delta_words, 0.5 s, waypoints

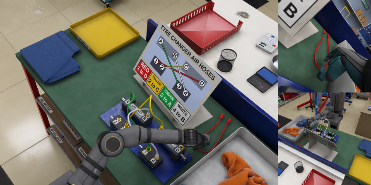R 324 1289 685, 1 100 -3, 85 0 52, 12, tips 14 22 90, 14 57 91, 6 36 62. Base. Camera 1315, 3 80 61, 100 -4 0

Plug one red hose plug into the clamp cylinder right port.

R right 1 down 13 close 4t500503501i500497500m500500501
